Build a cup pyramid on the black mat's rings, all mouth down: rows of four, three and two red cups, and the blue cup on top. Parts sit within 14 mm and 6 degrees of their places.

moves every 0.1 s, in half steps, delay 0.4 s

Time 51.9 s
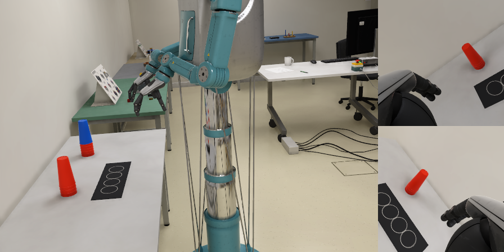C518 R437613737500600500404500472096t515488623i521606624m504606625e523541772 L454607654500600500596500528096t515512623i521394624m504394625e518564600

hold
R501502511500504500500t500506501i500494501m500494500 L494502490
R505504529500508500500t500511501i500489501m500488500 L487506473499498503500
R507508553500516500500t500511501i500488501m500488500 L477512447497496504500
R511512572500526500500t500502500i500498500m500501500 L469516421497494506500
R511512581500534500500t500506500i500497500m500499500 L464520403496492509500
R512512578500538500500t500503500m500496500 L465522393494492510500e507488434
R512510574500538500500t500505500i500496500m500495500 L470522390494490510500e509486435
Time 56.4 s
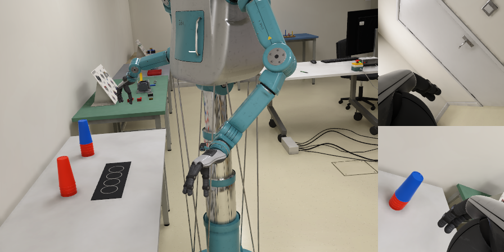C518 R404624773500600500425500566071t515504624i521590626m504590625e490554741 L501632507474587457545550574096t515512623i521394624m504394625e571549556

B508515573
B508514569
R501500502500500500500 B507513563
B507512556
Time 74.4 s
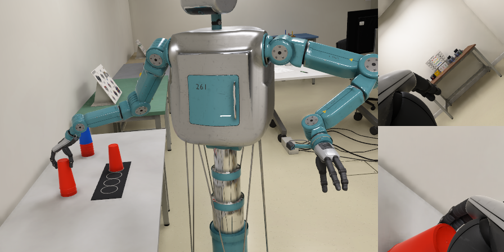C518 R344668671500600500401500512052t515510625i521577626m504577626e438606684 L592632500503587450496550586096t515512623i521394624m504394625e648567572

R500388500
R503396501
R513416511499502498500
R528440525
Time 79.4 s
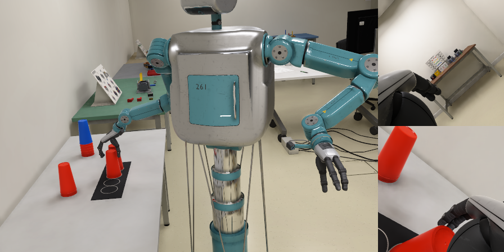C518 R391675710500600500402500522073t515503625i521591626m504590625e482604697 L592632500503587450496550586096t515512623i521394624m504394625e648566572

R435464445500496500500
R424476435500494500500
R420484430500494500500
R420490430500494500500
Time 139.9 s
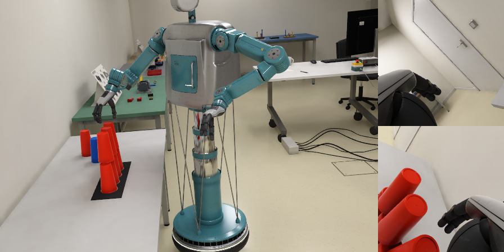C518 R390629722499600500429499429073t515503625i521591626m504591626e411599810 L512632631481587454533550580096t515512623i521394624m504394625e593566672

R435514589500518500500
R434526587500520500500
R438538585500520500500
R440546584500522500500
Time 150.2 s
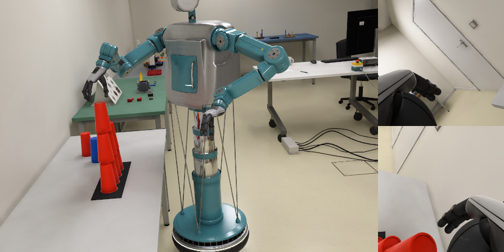C518 R390595693500600500429500429073t515503625i521590626m504590625e408577777 L512632631481587454533550580096t515512623i521394624m504394625e593566672

R453536595502512499500
R456552589500512500500
R458564584500514500500
R458568581500516500500
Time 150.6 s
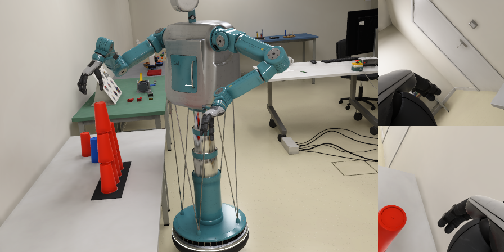C518 R381591711500600500425500434073t515503625i521590626m504590625e401577790 L512632631481587454533550580096t515512623i521394624m504394625e593566672

R458570581502516499500
R458570581502514499500
R458570581500514500500
R460570580500516500500
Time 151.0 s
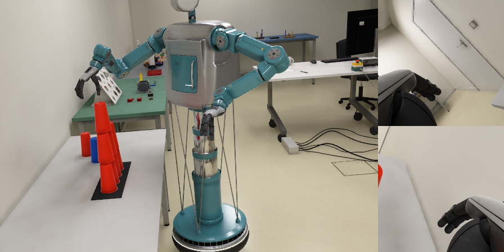C518 R372603730500600499419500442073t515503625i521590626m504590625e400584808 L512632631481587454533550580096t515512623i521394624m504394625e593566672

R460570580501516502500
R460570580501514502500e515498567
R459570583500514500500
R459570583500514500500
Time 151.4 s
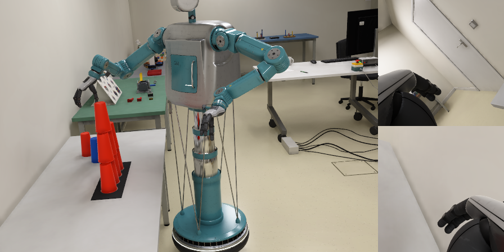C518 R363617747501600499413500451073t515503625i521590626m504590625e402589825 L512632631481587454533550580096t515512623i521394624m504394625e593566672

R458570581500512500500
R460570580500512500500
R460570580500512500500
R460570580501510502500
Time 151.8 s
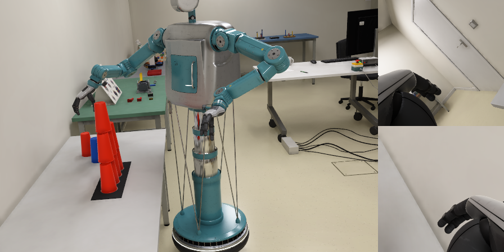C518 R355632764500600500408500461073t515503625i521590626m504590625e406589840 L512632631481587454533550580096t515512623i521394624m504394625e593566672

R463570576501508502500
R465572568
R474564551
R485552531
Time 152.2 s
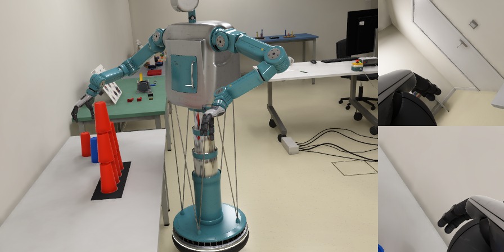C518 R346647781501600500405500468073t515503625i521590626m504590625e410589848 L512632631481587454533550580096t515512623i521394624m504394625e593566672

R493532513
R497514504
hold
hold
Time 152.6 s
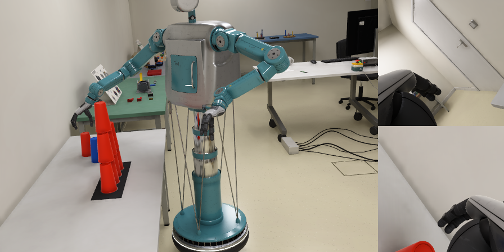C518 R339661794500600500404500471073t515503625i521590626m504590625e412590850 L512632631481587454533550580096t515512623i521394624m504394625e593566672

R502514499t500502500i500498500m500497500
R500530500t500504500i500496500m500495500
R499548498t500504500
R499558498t500504500i500496500m500495500
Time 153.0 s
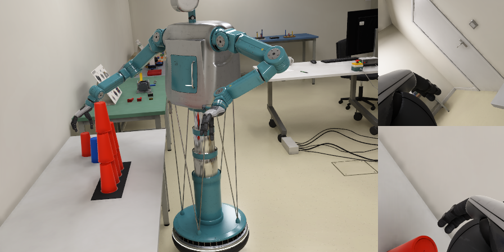C518 R339664795500600500404500471073t515503625i521590626m504590625e413592849 L512632631481587454533550580096t515512623i521394624m504394625e593566672

R502552499t500504500i500496500m500495500
R500536500t500504500i500496500m500495500
R500518500t500504500i500496500m500495500
Rt500504500i500495500m500495500
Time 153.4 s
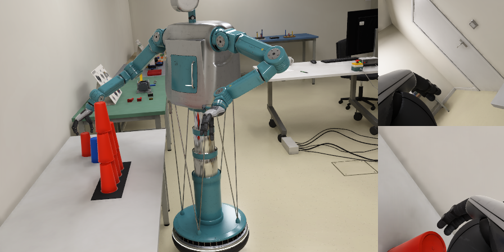C518 R339671794500600500404500471065t515506625i521587626m504586625e413594846 L512632631481587454533550580096t515512623i521394624m504394625e593566672

Rt500504500i500495500m500495500
Rt500499500i500495500m501500500
Rt500501500i500499500m500499500
Rt500505500i500498500
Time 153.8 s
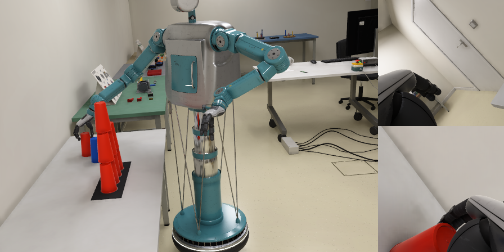C518 R339678794500600500404500471055t515511625i521582626m504580625e414598841 L512632631481587454533550580096t515512623i521394624m504394625e593567672

Rt500506500m500498500
hold
Ri500497499m500497499
R500494500
R500482500t500505499
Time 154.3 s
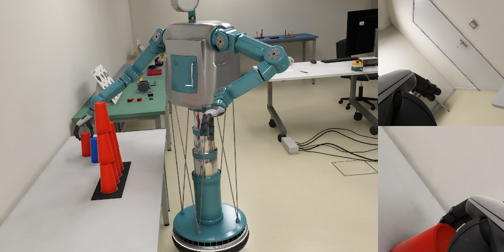C518 R339678794500600500404500471053t515511625i521579626m504578626e414598841 L512632631481587454533550580096t515512623i521394624m504394625e593566672

R502462499
R503438496500498500500e489468534
R506416490500494500500
R511404482500492500500
R515398478499490498500
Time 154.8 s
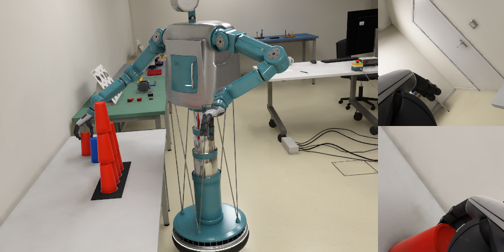C518 R339676794500600500404500471052t515511625i521578625m504577625e414597842 L512632631481587454533550580096t515512623i521394624m504394625e593566672

R515394473499488498500
R520396466502486499500
R527402458500486500500
R534412446499486498500
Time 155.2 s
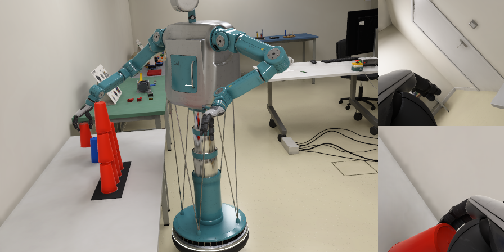C518 R340660792499600500405499468052t515511624i521578625m504577625e412590850 L512632631481587454533550580096t515512623i521394624m504394625e593566672

R541424434499486498500
R546434426500484500500
R550442421500484500500
R552442420501484497500
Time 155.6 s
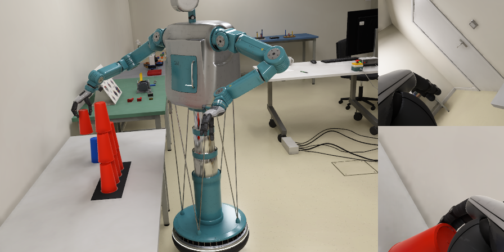C518 R345639786499600500409499459052t515511624i521578625m504577625e409581855 L512632631481587454533550580096t515512623i521394624m504394625e593567672

R551442419501484497500
R549442420500484500500
R550442421500486500500
R552444420500486500500
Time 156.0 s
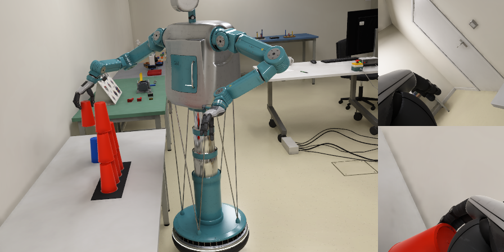C518 R354624771499600500414499449052t515511624i521578625m504577625e406581850 L512632631481587454533550580096t515512623i521394624m504394625e593567672

R553446419499486498500
R552452418499486498500
R555462414500488500500e489496415
R557474410500490500500e496496411
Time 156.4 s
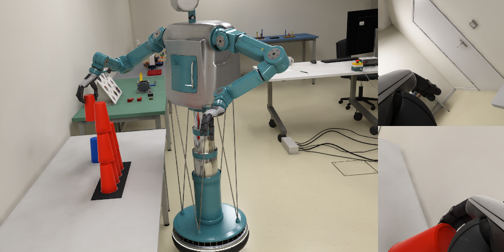C518 R365612754500600500420500440052t515511624i521578625m504577625e402583837 L512632631481587454533550580096t515512623i521394624m504394625e593567672

R558486408500490500500
R557496410500492500500
R554504417498494501500
R542510433
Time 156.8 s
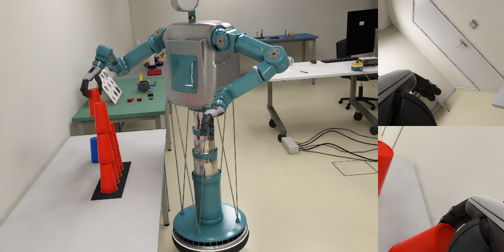C518 R376602737500600500426500433052t515511624i521578625m504577625e399583820 L512632631481587454533550580096t515512623i521394624m504394625e593567672

R528516457
R515516478
R505508493499500498500
hold
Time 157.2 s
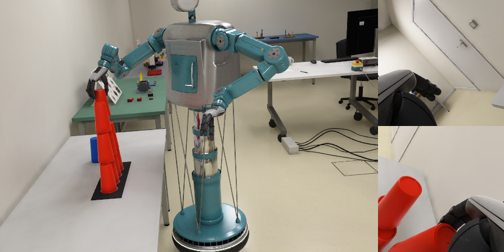C518 R388601718500600501430500429052t515511624i521578625m504577625e401584801 L512632631481587454533550580096t515512623i521394624m504394625e593567672

R500500500
hold
R500502500
R497510499
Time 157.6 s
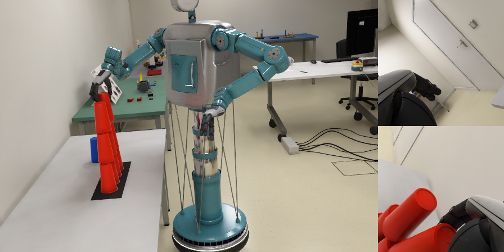C518 R392603712500600500430500428052t515511624i521578625m504577625e403585796 L512632631481587454533550580096t515512623i521394624m504394625e593567672

R495518498
R496524497
R496524497
R499520498
R500514500
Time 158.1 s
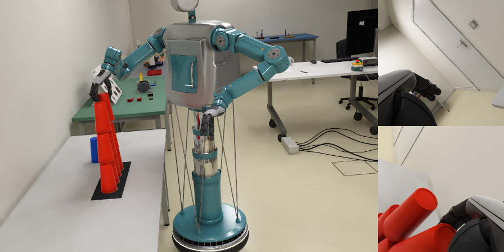C518 R392604712501600500430500428052t515511624i521578625m504577625e403585796 L512632631481587454533550580096t515512623i521394624m504394625e593566672

hold
hold
R500500500
hold
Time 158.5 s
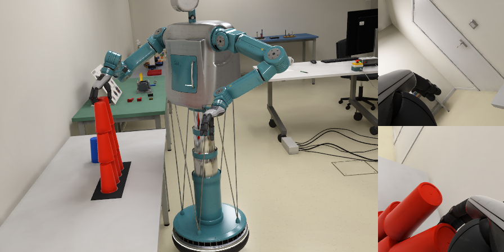C518 R391609711500600500430500428052t515511624i521578625m504577625e404587797 L512632631481587454533550580096t515512623i521394624m504394625e593566672

hold
Rt500503500i500499500m500499500
Rt499500500i500499500m500500501
Rt500499500i500501500m500501500
Rt500498500i500502500m500502500
Rt500498500i500503500m500503499
Rt500497500i500503500m500503500
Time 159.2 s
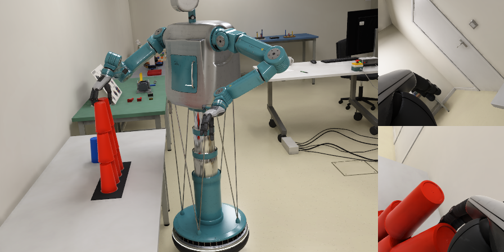C518 R391610711500600500430500428052t515511624i521579625m504578625e404588797 L512632631481587454533550580096t515512623i521394624m504394625e593566672

Rt500493500i500509500m500510500
Ri500509500m500510500
Rt501497500
hold
hold
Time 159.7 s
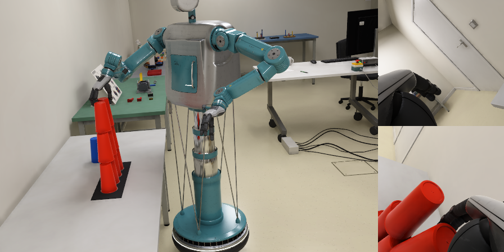C518 R391610711500600500430500428059t515508624i521582625m504581625e404588797 L512632631481587454533550580096t515512623i521394624m504394625e593566672

hold
R500490500
R500472500
R498450501
R497432504
R489428518501502502500
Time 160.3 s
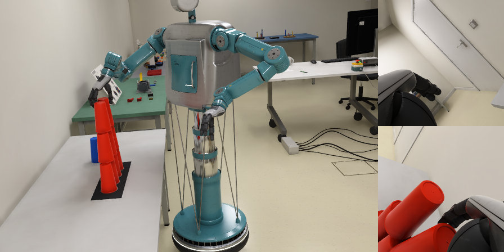C518 R391610711500600500430500428072t515503624i521590625m504590625e404588797 L512632631481587454533550580096t515512623i521394624m504394625e593566672

R479440540501504502500
R462460567500506500500e476480550
R451478587502506499500e476488576
R447504594502508499500e484500589
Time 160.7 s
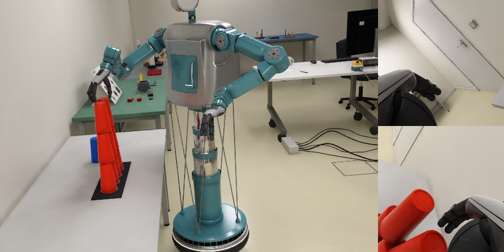C518 R391600711500600500430500428072t515503624i521590625m504591625e403584795 L512632631481587454533550580096t515512623i521394624m504394625e593566672

R452530587500508500500
R459556574500508500500
R466580563500508500500
R470596553502510499500
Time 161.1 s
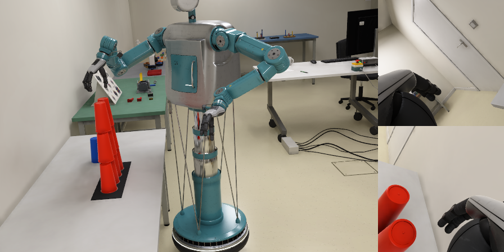C518 R384591724500600500428500431072t515503624i521590625m504591625e398579804 L512632631481587454533550580096t515512623i521394624m504394625e593566672

R471602551500510500500
R472602548500510500500
R475602549500510500500
R473602550501510502500
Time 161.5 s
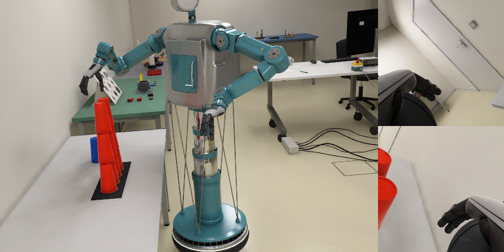C518 R375602740500600500424500435072t515503624i521590625m504591625e399583823 L512632631481587454533550580096t515512623i521394624m504394625e593566672

R472604548501510502500
R474602547500508500500
R474602547500506500500
R475600546500506500500e520514519
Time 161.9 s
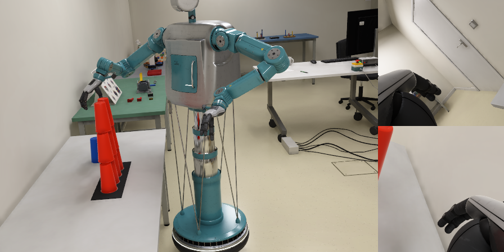C518 R369623750500600500419500441072t515503624i521590625m504591625e405589835 L512632631481587454533550580096t515512623i521394624m504394625e593566672

R479598540e517516509
R484584529e516518500
R491562517499502503500e513518495
R496536509
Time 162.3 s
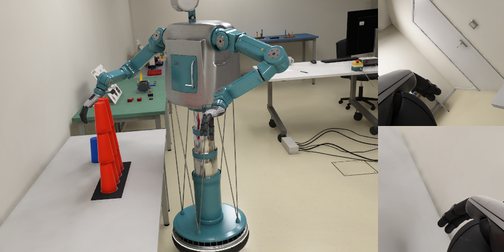C518 R363645761500600500416500446072t515503624i521590625m504591625e410592842 L512632631481587454533550580096t515512623i521394624m504394625e593566672

hold
hold
R501500497
hold
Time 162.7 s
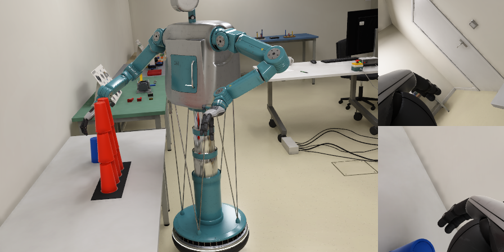C518 R360662767500600500415500448072t515503624i521590625m504591625e413596843 L512632631481587454533550580096t515512623i521394624m504394625e593566672

R500502500t500505500i500496500m500497500
R500512500t500507500i500494500m500495500
R499528498t500507500i500494500
R497548499501500497500t500506500i500494500m500495500
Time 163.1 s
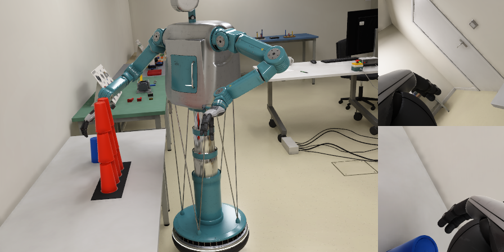C518 R360664767499600500415500448072t515503624i521590625m504591625e414596843 L512632631481587454533550580096t515512623i521394624m504394625e593566672

R497558499t500505500i500494500m500495500
R499552498t500504500i500495500m500495500
R500536500t500504500i500495500m500495500
R500518500t500499500i500500501m500495500
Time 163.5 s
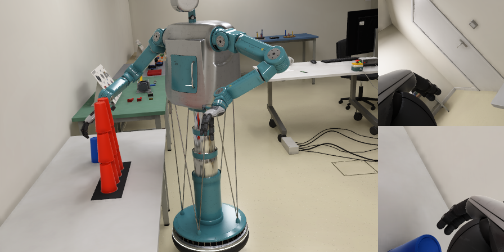C518 R360667767499600500415500448061t515509624i521585625m504586625e414598841 L512632631481587454533550580096t515512623i521394624m504394625e593566672

R501508502m500495500
R501504502t500503500i500498500m501500500
Rt500507500i500496499
Rm500501500
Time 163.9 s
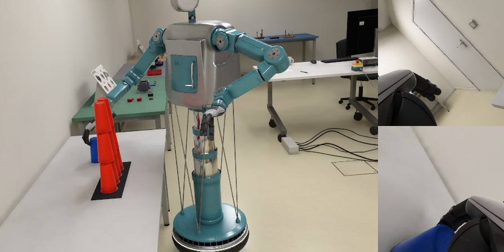C518 R359677767501600500415501448052t515513624i521580625m504581625e416601837 L512632631481587454533550580096t515512623i521394624m504394625e593566672

Rm500499500
Rt500505500
hold
hold
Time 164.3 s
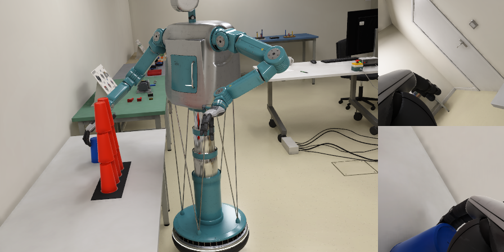C518 R359678767500600500415501448052t516512624i521579626m504580625e416602836 L512632631481587454533550580096t515512623i521394624m504394625e593566672

R500486500
R499470498
R502444495498498501500
R507420487
R511402478500496500500
R513392470500494500500
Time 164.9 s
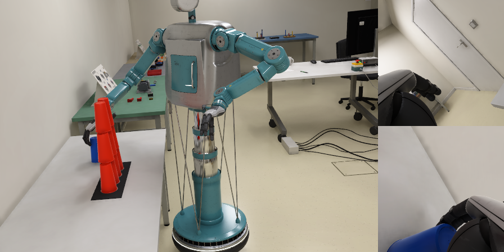C518 R359676767501600501415501448052t515513625i522579625m504580625e416601837 L512632631481587454533550580096t515512623i521394624m504394625e593567672

R516390463499494498500
R520392461501494497500e471468493
R520392461502494499500
R519392460500492500500
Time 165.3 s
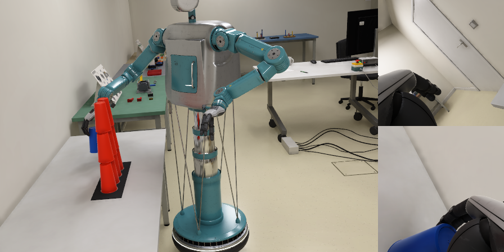C518 R361659764500600500416500446052t515513625i522579625m504580625e413597841 L512632631481587454533550580096t515512623i521394624m504394625e593566672

R519392460500492500500
R520392459500492500500
R520392459499492498500
R519392460499492498500
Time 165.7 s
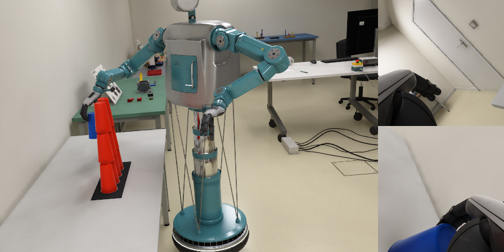C518 R365636756500600500418500442052t515513625i522579625m504580625e408591840 L512632631481587454533550580096t515512623i521394624m504394625e593566672

R519390460500492500500
R519392460500492500500
R520392459500492500500
R519392460500494500500
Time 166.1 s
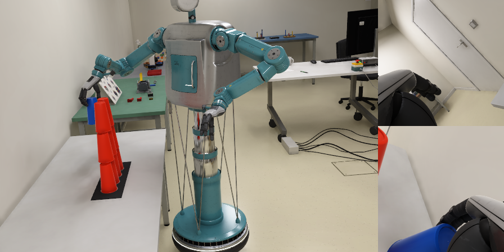C518 R369613747500600500422500438052t515513625i522579625m504580625e402586833 L512632631481587454533550580096t515512623i521394624m504394625e593567672

R520392459500494500500
R523396455500494500500
R528414443500494500500e487436432
R536436429500494500500t501505500e493432430
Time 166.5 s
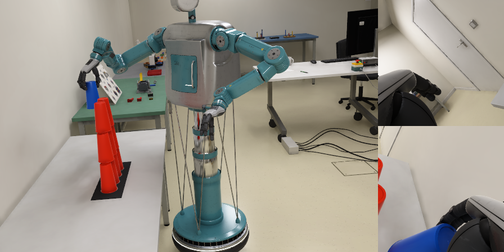C518 R373590739500600500425500433052t515513625i522579625m504580625e397579820 L512632631481587454533550580096t515512623i521394624m504394625e593567672

R543460414500494500500
R548482402
R547498400
R545506408498498501500
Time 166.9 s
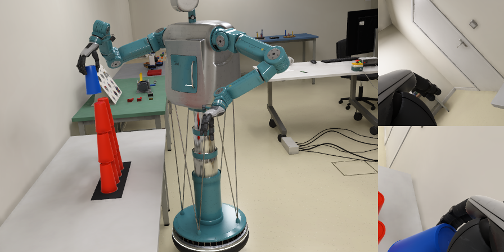C518 R378570728500600500428500430052t515513625i522579625m504580625e393568805 L512632631481587454533550580096t515512623i521394624m504394625e593567672

R534514435
R520518461
R506514483
hold
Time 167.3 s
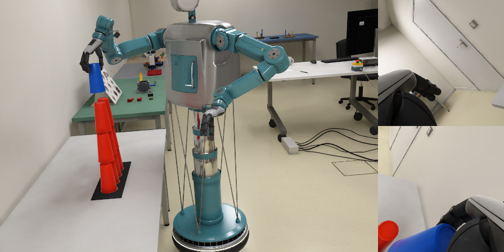C518 R388567708500600500430500429052t516513625i522580625m504580625e397560787 L512632631481587454533550580096t515512623i521394624m504394625e593567672

hold
hold
R502514499507500501500
R502530499513500502500
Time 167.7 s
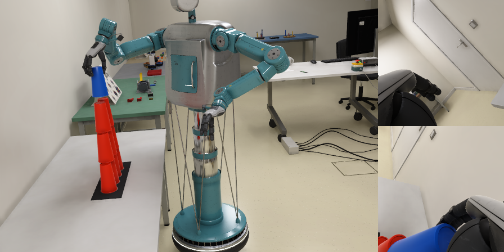C518 R392570701500600500431500428052t516513625i522580625m504580625e401560780 L512632631481587454533550580096t515512623i521394624m504394625e593567672

R501532497510500501500
R500522500
R500512500
hold
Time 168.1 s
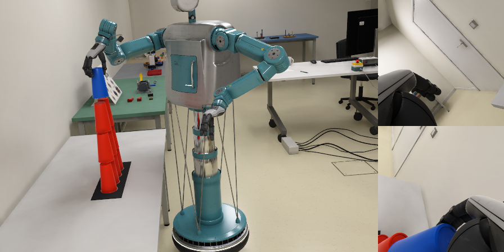C518 R392572701500600503431502428052t516513625i522580625m504580625e401560779 L512632631481587454533550580096t515512623i521394624m504394625e593566672

R500500500
hold
hold
Rt500503500i500498500
